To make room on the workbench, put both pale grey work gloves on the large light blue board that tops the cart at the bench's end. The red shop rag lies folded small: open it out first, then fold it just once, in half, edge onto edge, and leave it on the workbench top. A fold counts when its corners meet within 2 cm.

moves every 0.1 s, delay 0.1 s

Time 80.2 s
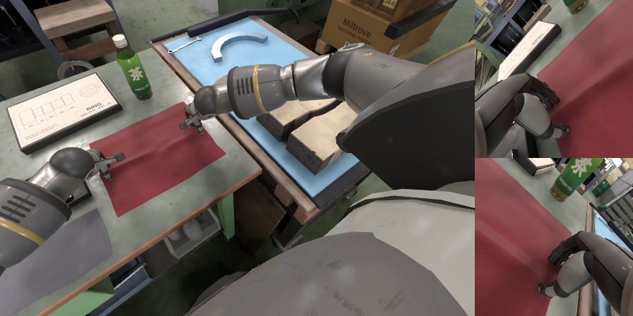C558 R465640369499600501443499582034t512511605i518557606m503557605r490557602l477558592e550564334 L406640328500600501557501418032t512487604i518442606m503442605r489443602l477439592e403581232

Ri500493500m500495500r500495500l500495500 Lt500494500i500506500m500504501r500505500l500505500
Ri500493500m500495500r499495500l500495500 Lt500494500i500506500m500505500r500505500l500505500
Ri500493499m500495500r500495500l500495500 Lt500494500i500506500m500505500r500505500l500505500
Ri500492499m500495500r500495500l500495500 Lt500494500i500507500m500505500r500505500l500506500
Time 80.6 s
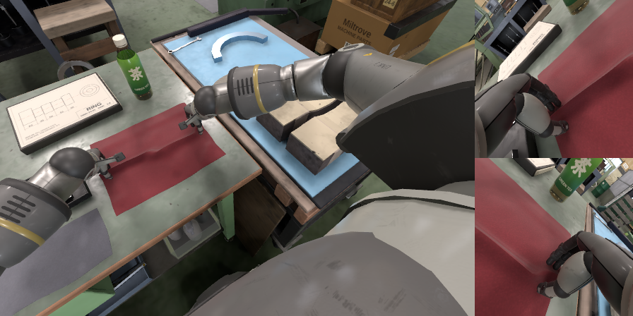C558 R465640369499600501443499582027t512510605i518550606m503551605r489551602l476552592e550564334 L406640328499600501557501418021t512482605i518449606m503448605r489449602l477445592e403581232

Ri500493500m500495500r500494500l500495500 Lt500494500i500507500m500505500r500505500l500506500
Ri500494500m500495500r500495500l500495500 Lt500493500i500507499m500505500r500505500l500506500
Ri500494499m500495500r500494500l501495500 Lt500493500i500508498m500505500r500506500l500506500
Ri500494498m500495500r500494500l501495500 Lt501493500i500507498m500505500r500506500l500506500
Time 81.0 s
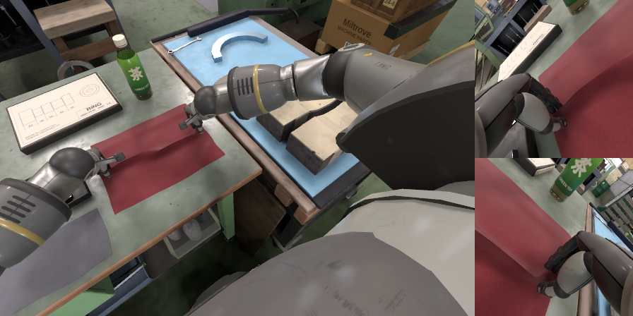C558 R465640369499600501443499582020t512511605i518543606m503545605r490544602l476546592e550564334 L406640328499600501557501418009t512476605i518456606m503454605r489455602l477452592e403581232

Rm500495500r500495500l501495500 Lt501493500m500505500r500506500l500506500
Rt500507500i500499500m501500500 Lt501492500m500506500l500506500
Rt501515498i499497499m500499499l500498500 Lt501494499i500501500m500502500
Rt501522496i499493497m500498498 Lt501487496i499505498m501503498
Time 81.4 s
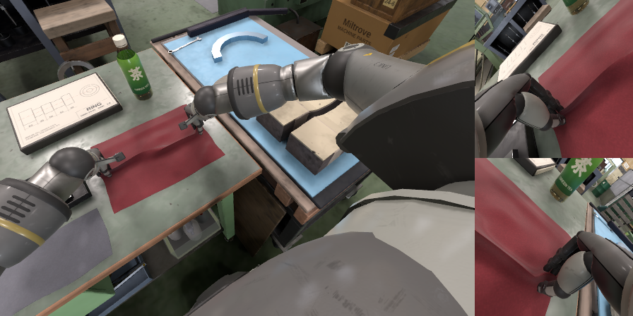C558 R465640369499600500443499582014t512512605i518538604m503540605r490539603l477540592e550564334 L406640328499600501557501418001t512473606i518460605m503460606r489462603l477459592e403581232

Rt502525495i499491496m500494498 Lt502479493i498509496m501505497
Lt503476491i498511495m501506497
R500500500 L499501499
R501494500t502517495m501495498 L499495499
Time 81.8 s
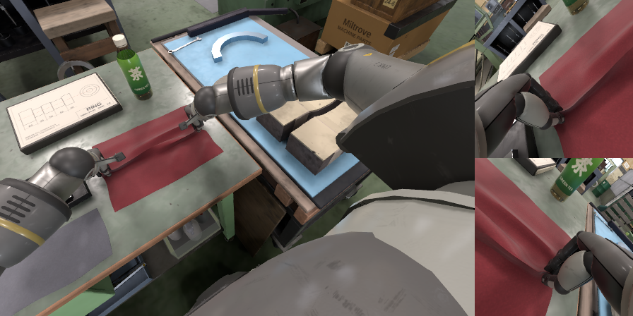C558 R465640369499600500443499582000t512524604i516537603m503537604r490539603l477540592e550564334 L406640327499600501557501418000t512471605i517461604m504460605r489462602l477460592e403581231

R500486502 L499486501
R498479504 L498477503
R496480505t502517495m501496498 L496478504
R496486506 L495485505
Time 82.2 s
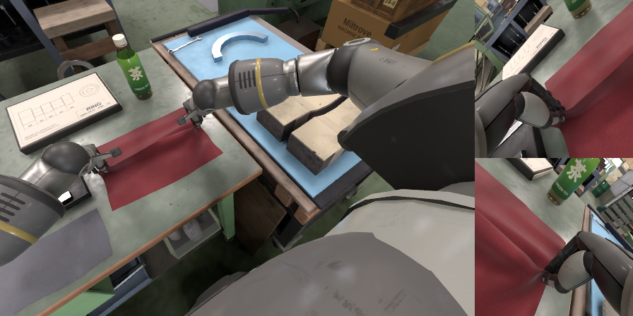C558 R465634370499600501443499582000t512525604i515537604m503537604r490539603l477540592e551561335 L405633328499600501557501418000t513471605i519461604m504461605r489462602l477460592e401578232

R497493504 L496493504
L498497502
hold
R500501500
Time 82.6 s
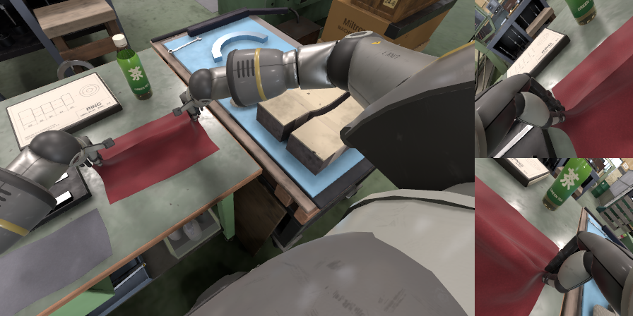C558 R464630371499600501443499582000t512525604i515537604m503537605r490539603l477540592e551560335 L404630329499600501557501418000t513471605i519461604m504461605r489462602l477460592e401577232

hold
L500501500
hold
R500502500 L500502500
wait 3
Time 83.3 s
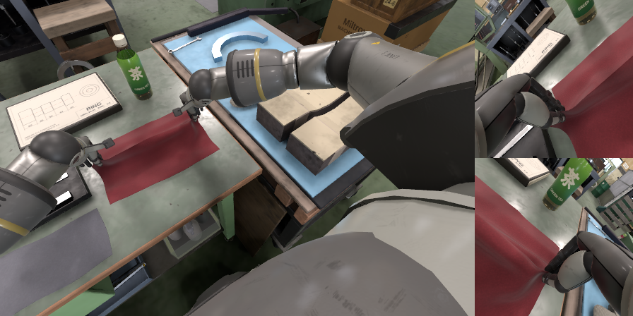C558 R464631371499600501443499582000t512525604i515537604m503537605r490539603l477540592e551560335 L404630329499600501557501418000t513471605i519461604m504461605r489462602l477460592e401578232

R499490502 L499490502
R497477506 L497477505e494488505
R495464509e499480507 L494464509e492482508
R493457512 L493457512e493481511
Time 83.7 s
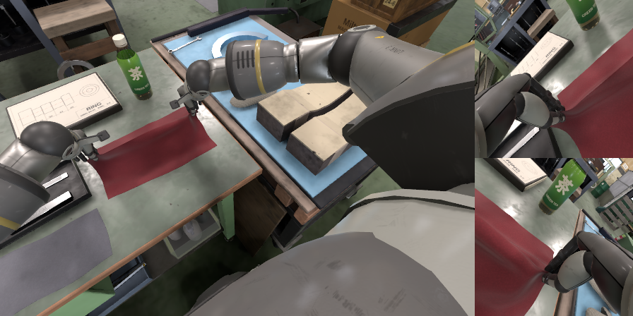C558 R462622373499600501443499582000t512525604i515537604m503537605r490539603l477540592e551556337 L403621332499600501557501418000t513471605i519461604m504461605r489462602l477460592e399573234

R490454517 L490454516500500500500e494479515
R487455520501499500500 L487455520501500501500e496478517
R483460524502499501500 L483459524503500502500
R482466526503500502500 L482466526503500502500
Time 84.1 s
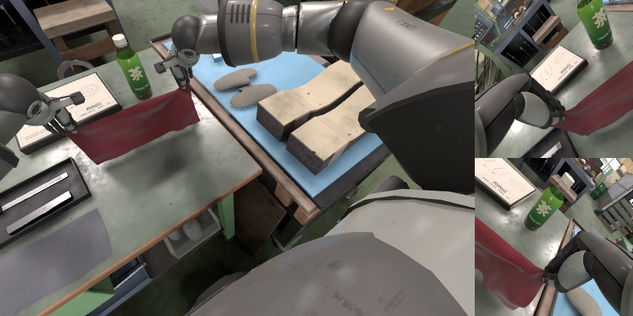C558 R457602382499600502442497582000t512525604i515537604m503537605r490539603l477540592e546547340 L397601340498600503557504418000t513471605i519461604m504461605r489462602l477460592e397564241

R485475521503500502500 L485476522503500502500
R489484515503500502500 L490484515
R494492508 L495492507
hold
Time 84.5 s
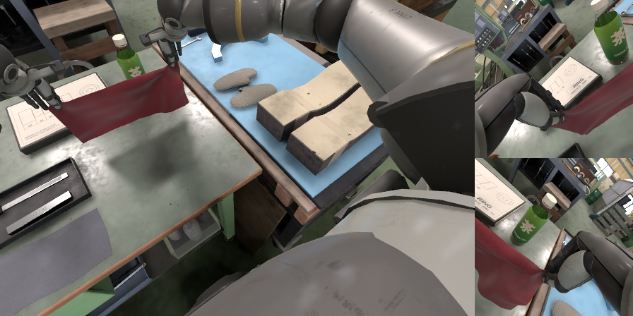C558 R451594389496600506443493582000t512525604i515537604m503537605r490539603l477540592e541545341 L392593347496600505557507418000t513471605i519461604m504461605r489462602l477460592e398559247

hold
hold
hold
hold
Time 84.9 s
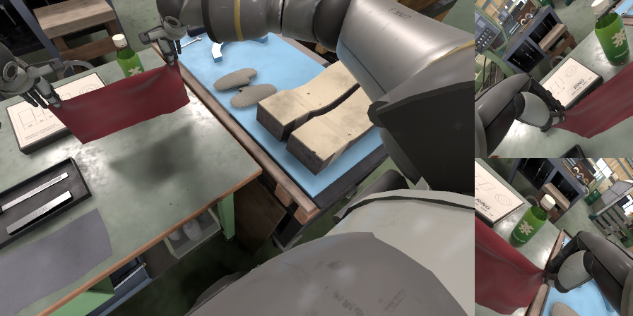C558 R451594389496600506443493582000t512525604i515537604m503537605r490539603l477540592e541545341 L392593347496600506557507418000t513471605i519461604m504461605r489462602l477460592e398559247

hold
R502512498 L501512498
R503523495499500499500 L503523496
R506531491500500500500 L506531491
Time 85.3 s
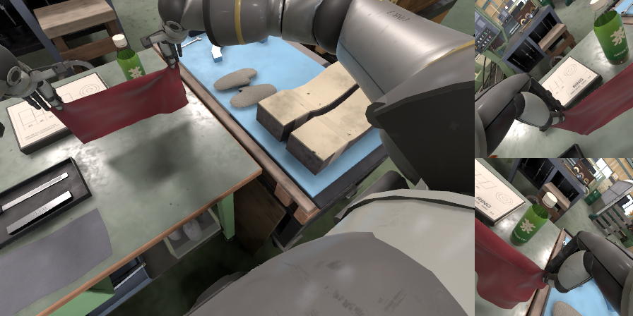C558 R452599388497600505443494582000t512525604i515537604m503537605r490539603l477540592e541547340 L393598346496600505557507418000t513471605i519461604m504461605r489462602l477460592e399562246

R510531486 L510531486502500501500
R518527476504500503500e524511495 L517527476504500503500e495519474
R522519469506500504500 L522520468506500504500e492518467
R524517465507500505500 L524517465507500505500e494519465
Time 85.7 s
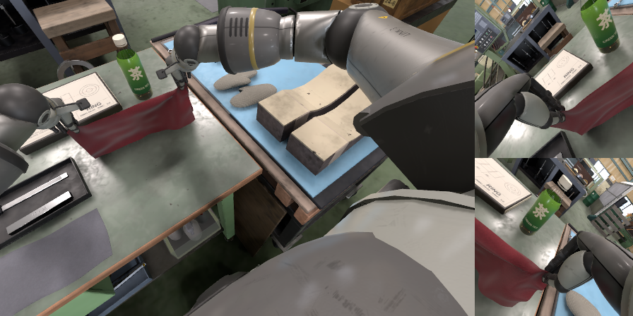C558 R459611379493599511443487581000t512525604i515537604m503537605r490539603l477540592e551552338 L400610337492599511557514419000t513471605i519461604m504461605r489462602l477460592e397570235

R524519465508500506500 L524519465508500505500e498521466
R524522467508500506500 L523522467508500505500e501521467
R523524468508500506500 L523525468508500506500e505521469
R522526469509500506500 L522527469509500506500e508521470
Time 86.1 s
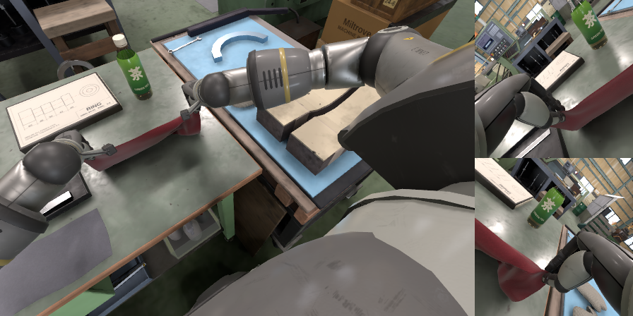C558 R469620364484596523445472579000t512525604i515537604m503537605r490539603l477540592e565559332 L410619322484596523555528421000t513471605i519461604m504461605r489462602l477460592e398580221

R521528470509500506500 L521528469509500506500
R520527471509500506500 L520527470508500506500
R520524472509500505500 L519525472508500506500
R519520473508500505500 L519520474508500506500e511514478
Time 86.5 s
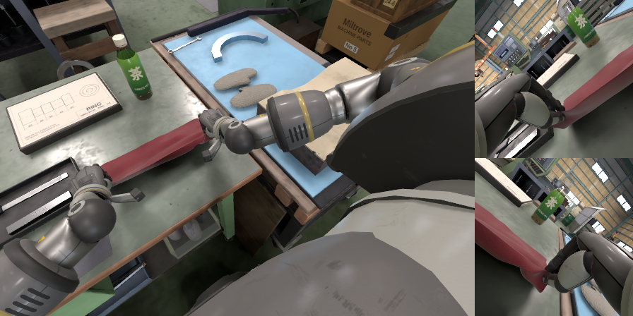C558 R478631352476590535448457574000t512525604i515537604m503537605r490539603l477540592e573568325 L418630310475590535552543426000t513470605i519461604m504461605r489462602l477460592e403588208

R517517476507500505500 L517517476507500505500e510511482
R514514480505500504500 L514513480506500504500e509509485
R511510484504500503500 L511510484504500503500
R506505491503500502500 L506506491502500502500
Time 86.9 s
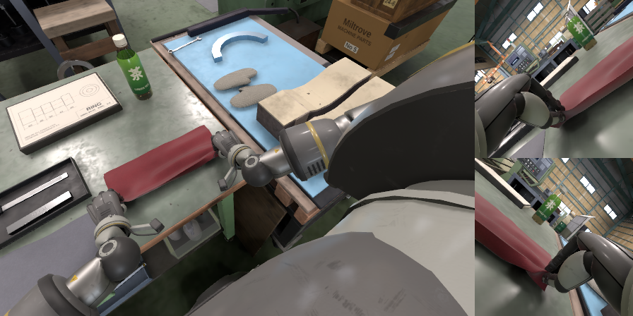C558 R484637343470585543451448570000t512525604i515537604m503537605r490539603l477540592e577573319 L425636301470585543549553430000t513470605i519461604m504461605r489462602l477460592e406592201

hold
hold
hold
hold
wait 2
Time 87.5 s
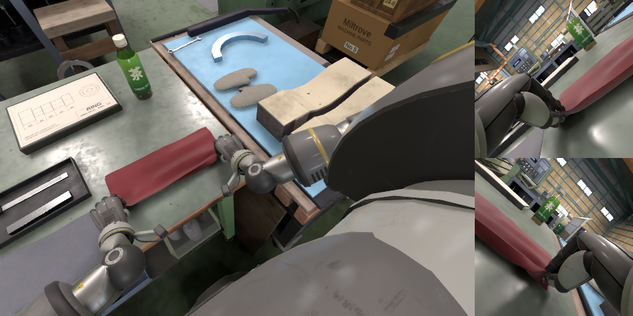C558 R485637342469585543451447569000t512525604i515537604m503537605r490539603l477540592e578573319 L425637300469585544548553431000t513470605i519461604m504461605r489462602l477460592e407593200

R500500501 L499499500
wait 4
Rt502515495i501493497m500498498r500501500l499501500 Lt501480492i497508496m500503498r500498500l499498500
Rt501506498i502503500m500508500r499510501l498507501 Lt500493497i498497500m499493500r500493500l498493501
Rt501495500i502521503m499524503r499519501l498521501 Lt500508499i499483502m499481501r499481501l498481501
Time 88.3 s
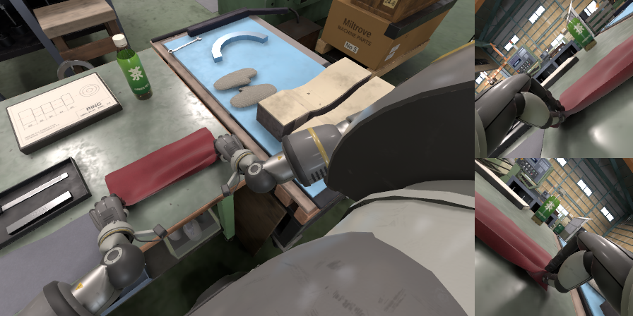C558 R485637342469585543451447569001t512525604i516538604m503539605r489541603l476542592e578573319 L425636300469585544548553431000t512470605i518460605m504460605r489460602l476458592e407592200

Rt500490501i501525502m500523501r499520500l500522500 Lt500515499i500477501m499476501r499479500l500474500
Rt500488501i501523500m501515500r501513499l501515499 Lt501517500i499480500m500483500r500485500l502481499
Ri500512499m501508499r501508499l501507499 Lt500510500i499488499m500491499r501491499l502491498
Rt500497500m501504499r501506499l501505499 Lr501494499l501498499
